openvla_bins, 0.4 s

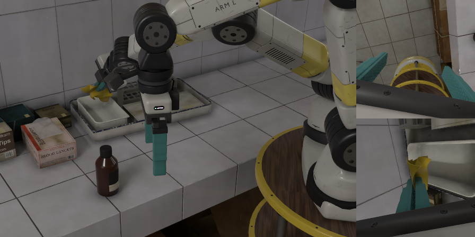R -252 -104 1633, -42 30 86, 43 90 -10, 3. L -46 68 1019, -2 88 48, -18 -47 86, 110. Camera 841, 2 -88 -48

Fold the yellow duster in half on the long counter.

117 121 140 129 143 151 0 128 128 128 128 128 128 255
